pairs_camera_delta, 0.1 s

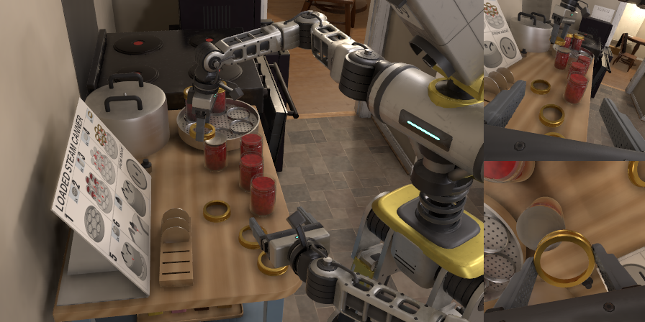R -105 -85 1407, -11 82 56, -14 55 -82, 69. L 73 117 1057, -32 -40 86, 95 -19 27, 94. Base. Camera 891, 1 -81 -59

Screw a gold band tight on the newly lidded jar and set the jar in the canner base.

R: position x=+24 y=-5 z=+11 rotation rx=+1.6 ry=-12.2 rz=-7.7 grip=-11 | L: position x=+0 y=+0 z=+0 | base forward=+0 left=+0 turn_left=+0.0
